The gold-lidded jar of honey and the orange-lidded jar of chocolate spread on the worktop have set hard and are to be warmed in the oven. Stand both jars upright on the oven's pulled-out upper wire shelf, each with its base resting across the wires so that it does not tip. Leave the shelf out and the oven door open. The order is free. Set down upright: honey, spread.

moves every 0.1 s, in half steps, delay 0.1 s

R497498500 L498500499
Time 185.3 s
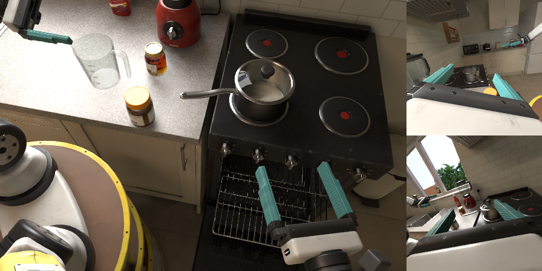C559 R541625309485507599598513514110e475577239 L425621405599507485484537408110e363556352

L509506494500500507500
L527514487499498519500
L539520481497498528500
L542526479498498530500
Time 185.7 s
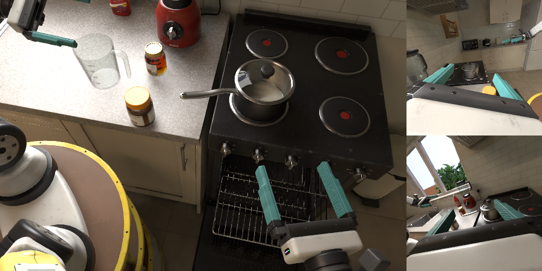C559 R541624309485507599598514514110e475577239 L429623403598516486481534408110e361556348

L541532478498496533500
L538534478498496533500
L535538479498496533500
L532542479498496533500
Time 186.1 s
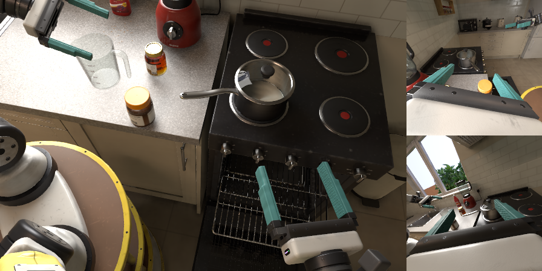C559 R541624309485507599598514514110e475577239 L439631399591539487475527407110e356556338

L528544478496498532500
L525546479498498530500
L521548481499498532500
L519550481498498533500
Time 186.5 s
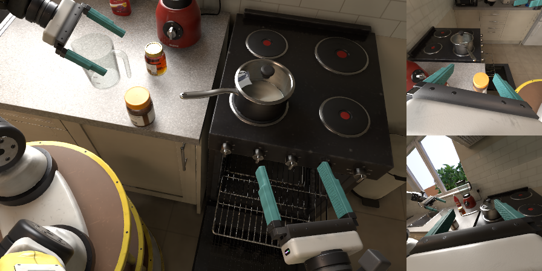C559 R541625309485507599598514514110e475577239 L446641394579560487471518406110e356556336

L514552481498496533500
L511554481496496532500
L506556482496498532500
L505556484499498532500
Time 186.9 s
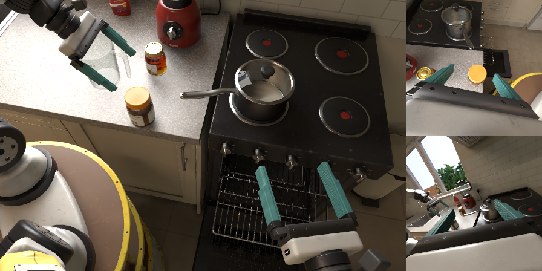C559 R541625309485507599598514514110e475577239 L449653390562578487470508405110e360555338

L501552486499498529500
L499544487497498525500
L498528493498498516500
L497510498
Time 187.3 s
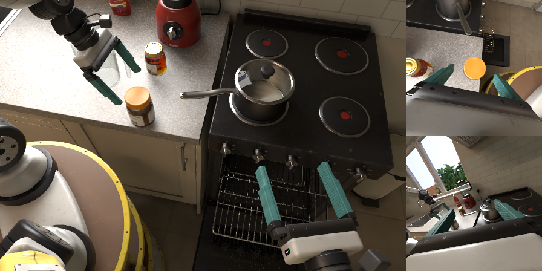C559 R541625309485507599598514514110e475577239 L450664387545588486470500404110e366554345

hold
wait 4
L496498499
hold
L496500499
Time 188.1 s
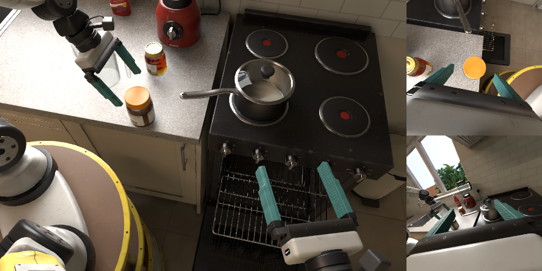C559 R541625309485507599598514514110e475577239 L450664387544589487470500404110e367554345

hold
hold
L504522501
L511548498
L517566497
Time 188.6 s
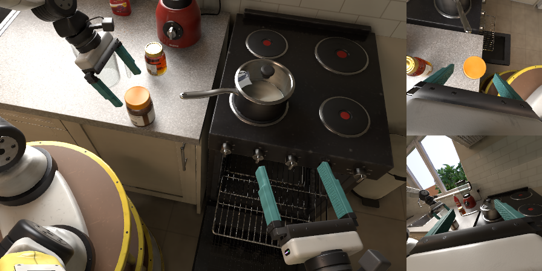C559 R541624309485507599598514514110e475577239 L450666387544589487471500404110e368554347

L520570497
L518566496
L515558496
L514548495
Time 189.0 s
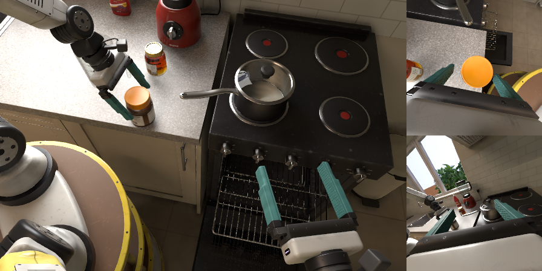C559 R541625309485507599598514514110e475577239 L455681386544589486470500404110e377556359

L511536495
L504518498502500501500
hold
hold
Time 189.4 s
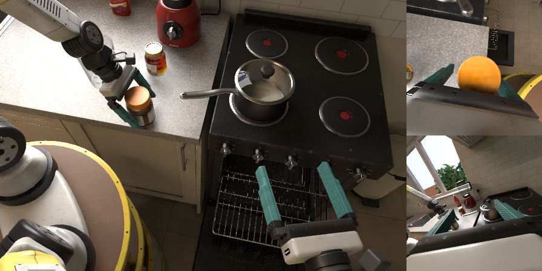C559 R541625309485507599598514514110e474577239 L457689385543589487470500404110e383558366

L497498500498500499460
L498498499498500499460
L498500499500500500460
L497500500500500500460
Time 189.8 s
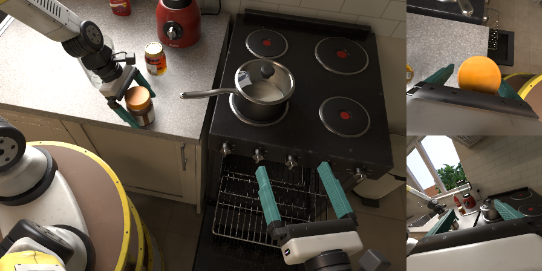C559 R541625309485507599598514514110e474577239 L458689385543589486470500404109e383558366

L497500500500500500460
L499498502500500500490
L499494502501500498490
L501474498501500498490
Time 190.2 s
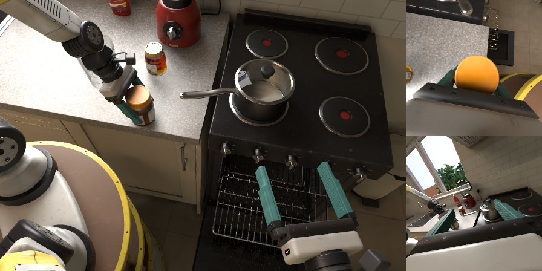C559 R541625309485507599598514514110e475577239 L458689385543589486470500404075e383558366

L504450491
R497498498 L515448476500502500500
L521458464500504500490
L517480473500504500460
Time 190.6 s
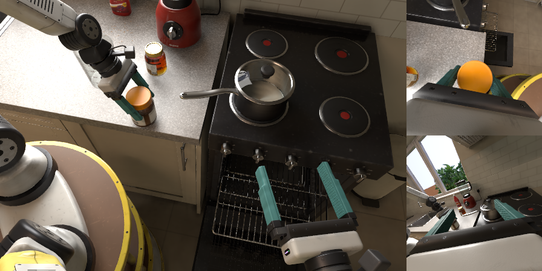C559 R541624309484507599598514514110e474577239 L459683384544589487470501404077e379556360

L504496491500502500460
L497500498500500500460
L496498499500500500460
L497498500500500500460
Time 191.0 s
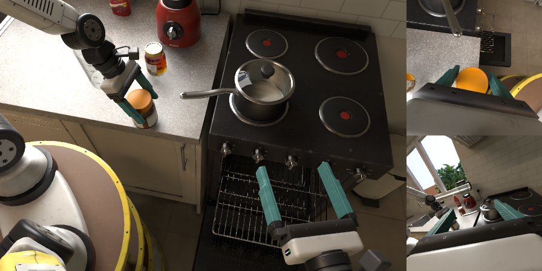C559 R541625309485507599598514514110e475577239 L462679379543589486468501405082e378556358

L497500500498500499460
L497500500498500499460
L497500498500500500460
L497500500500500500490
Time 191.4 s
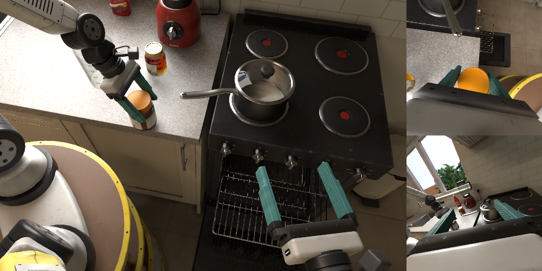C559 R541625309485507599598514514110e475577239 L462679379543589485468500405072e378556358

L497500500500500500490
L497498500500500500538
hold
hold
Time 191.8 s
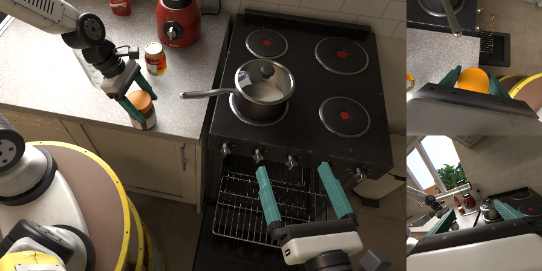C559 R541625309485507599598514514110e475577239 L462679379543589485468499405072e379556359

hold
hold
hold
L496504499
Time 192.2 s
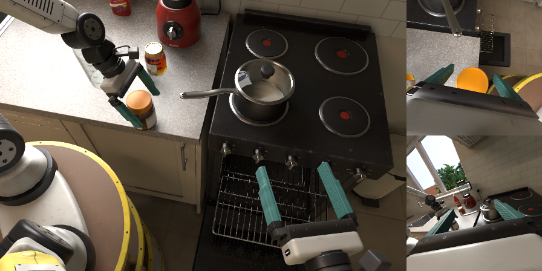C559 R541625309485507599598514514110e475577239 L462679379543589485468500405110e379556358

L490524503
L484542505
L484546505
L484540505
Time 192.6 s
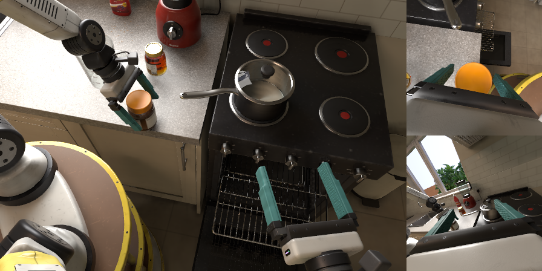C559 R541625309485507599598514514110e475577239 L460685380543589485468500405110e381557361

L490522503
L494506501
hold
L497500500500500500460
L497500500500500500460
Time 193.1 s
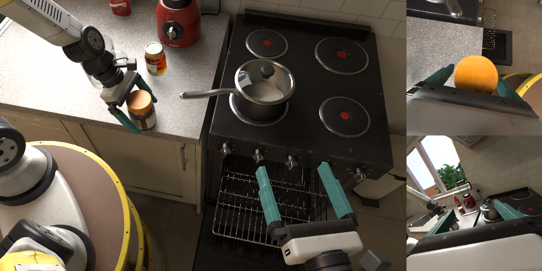C559 R541625309485507599598514514110e475577239 L459690380543589485468500405110e383558365

L497500500500500500460
L498498499501500498460
L498498499501500498460
L497498500500500500490
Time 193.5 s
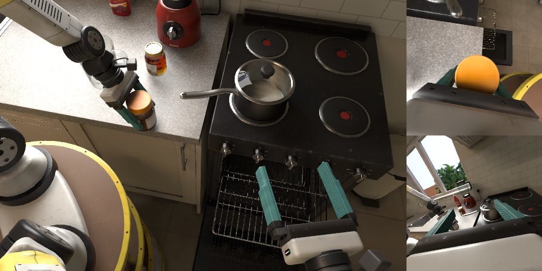C559 R541625309485507599598514514110e475577239 L459690380543589485468500405078e383558365

L497496500500500500490
L498484499500500500490
L498468499
L497464500
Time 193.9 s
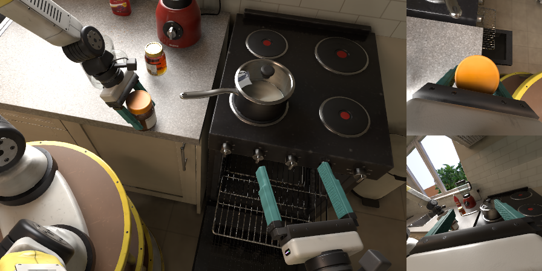C559 R541625309485507599598514514110e475577239 L459689380543589485468500405078e383558365

L496466502
L497478500
hold
hold
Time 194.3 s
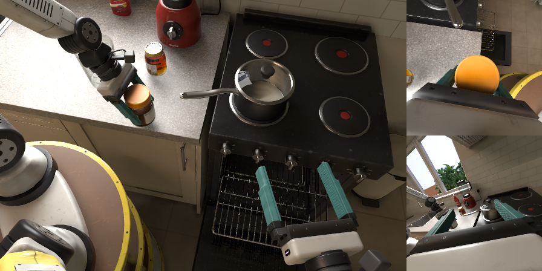C559 R541625309485507599598514514110e475577239 L459683380543589486468500405078e379556360

hold
L511482481500502500500
L528470458500506500500
L544470436501510498500
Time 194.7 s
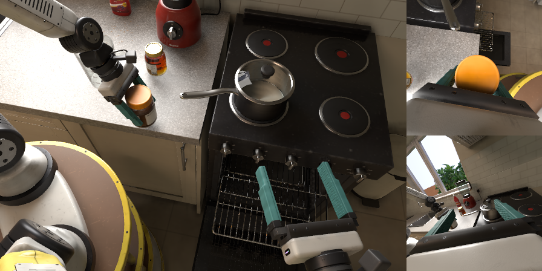C559 R541625309485507599598514514110e475577239 L461681378543589485467500406078e379556359

L558478421501512498500
L566492417500514500500
L570504420498514499500
L572520429498514499500
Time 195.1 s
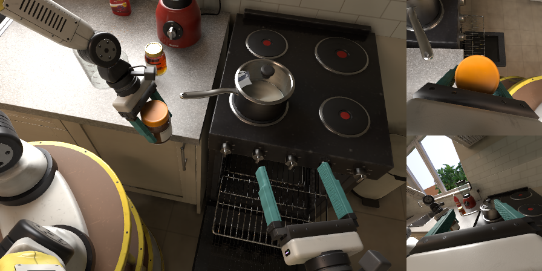C559 R541625309485507599598514514110e475577239 L475679361541590482458500409078e383556358

L575534438498514499500
L575546448500514497500
L572554456500514497500
L571556460500514500500
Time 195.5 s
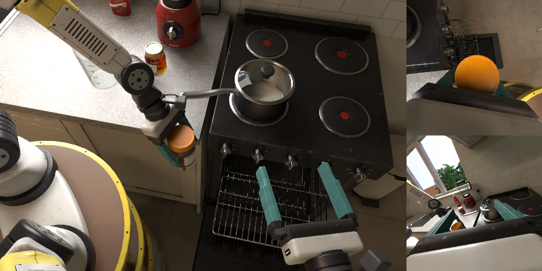C559 R541625309485507599598514514110e474577239 L492688347539589477449500414078e403561365

L573556461500512500500
L576554464500510497500
L576554466500506497500
L578552470501498498500
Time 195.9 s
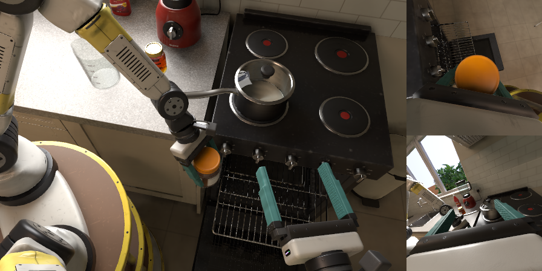C559 R541625309485507599598514514110e474576239 L509701338537589473441500419078e425571367

L582552473501492498500
L583550474501488498500
L584550477500486500500
L584550480501486498500e571566463
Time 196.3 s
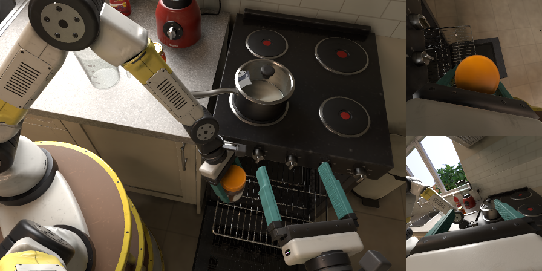C559 R541625309485507599598514514110e474576239 L527713331538589476446500416078e444583360

L583552481500488497500e567572465
L580556482500488497500e563576457
L577562482501488498500
L574566487501486498500
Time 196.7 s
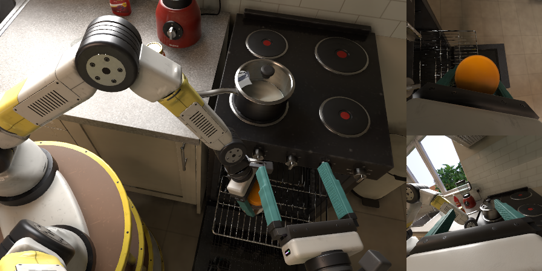C559 R541625309485507599598514514110e474576239 L546727326540589479454499411078e459598351

L569570491501486498500
L564576494500488497500
L561580495500488497500
L553582499501488498500
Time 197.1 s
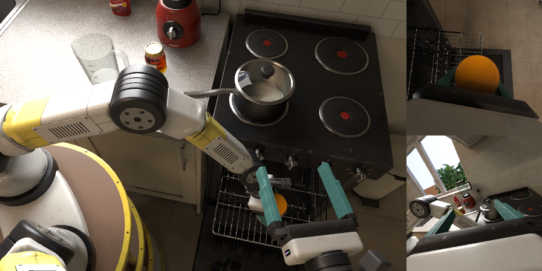C559 R541625309485507599598514514110e474576239 L561744323541589483463499407078e470618341

L544578500501488498500
L534562505501490498500
L521540505501494496500
L510516507
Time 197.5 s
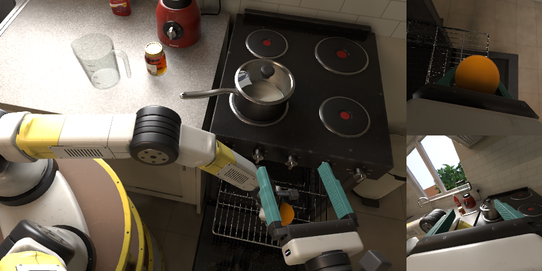C559 R541625309485507599598514514110e474576239 L571761322542589486470500405078e475639334

L501502506
L499494504500498500500
hold
hold
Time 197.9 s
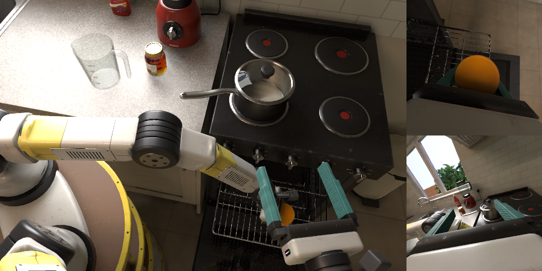C559 R541625309485507599598514514110e474576239 L572763323543589487471500404078e475643333

hold
hold
L498492503
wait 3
L499520502
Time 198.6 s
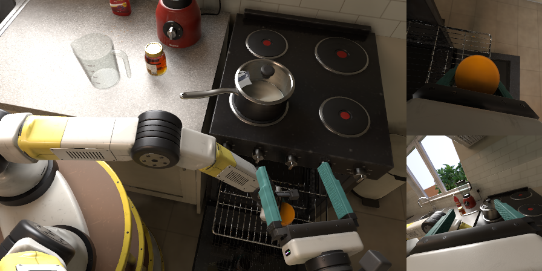C559 R541625309485507599598514514110e474576239 L572762323543589487471500404078e475643333

L500548503
L499558504
L500550503
L499534502
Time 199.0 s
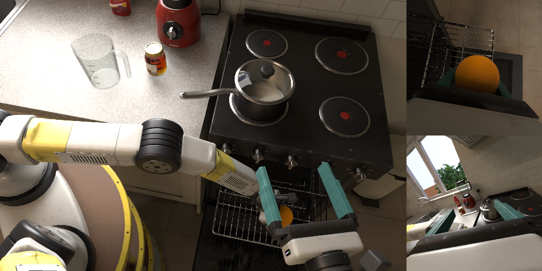C559 R541625309485507599598514514110e474576239 L572771324543589487471500404078e476652333

L497518500
L497504500
hold
hold
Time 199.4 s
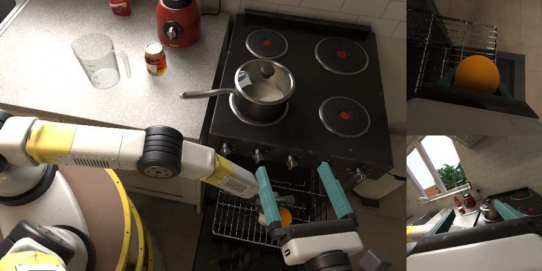C559 R541625309485507599598514514110e474576239 L573776324544589487471500404078e476658333

L494508501500500500532
hold
hold
hold
L497498500
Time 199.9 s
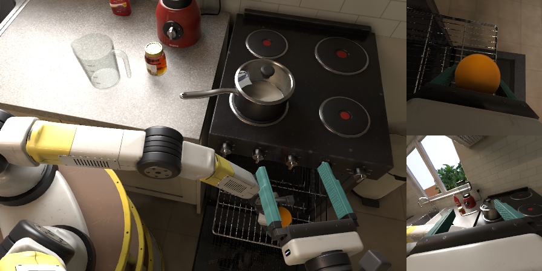C559 R541625309485507599598514514110e474576239 L572778324543589486471500404103e476659334

hold
L492482501
L485456504
L478428506
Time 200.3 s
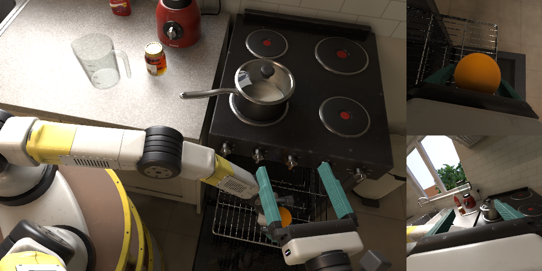C559 R541625309485507599598514514110e474576239 L572776324544589487471500404110e476657334

L470410508
L463400510
L460398511e480392517
L456400510500502503500e474396518
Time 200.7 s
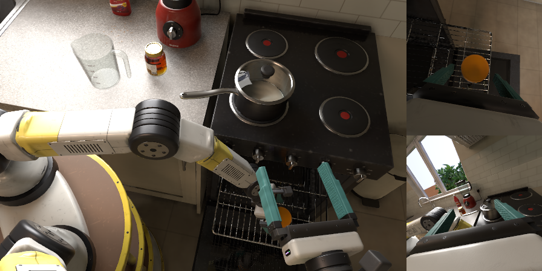C559 R541625309484507599598514515110e474576239 L566758325544589487471500404110e474634337

L451402509500506503500
L448402507500508503500
L445404507500508503500
L444404506500506503500
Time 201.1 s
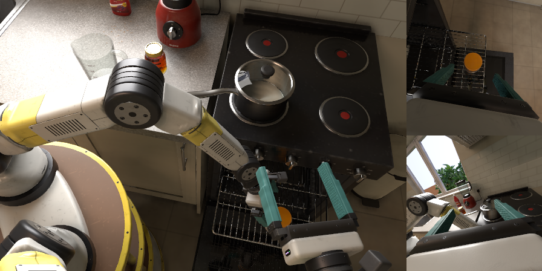C559 R541625309484507599598514515110e474576239 L556737327543589485468500405110e467611341

L444404509500506503500
L445404507500508503500
L444406509500508503500
L443406510500508503500
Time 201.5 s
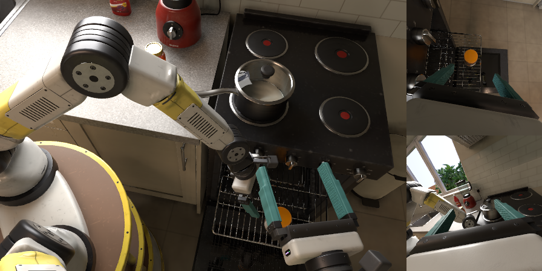C559 R541625309484507599598514515110e474576239 L545716328542589484463500407110e455591344

L442408515500508503500
L442410522500506503500
L439412530500506503500
L437416536500508503500e424450526
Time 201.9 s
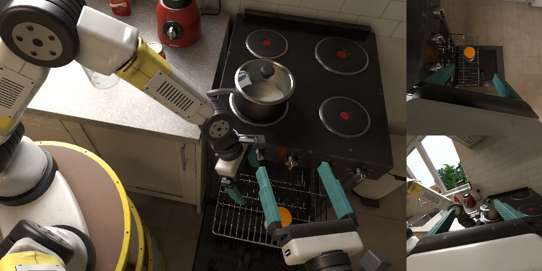C559 R541625309484507599598514515110e474577239 L533696331540590482458500409110e439576346

L435420545500508503500
L435426552500502503500
L435432559500494503500
L436438567500488503500
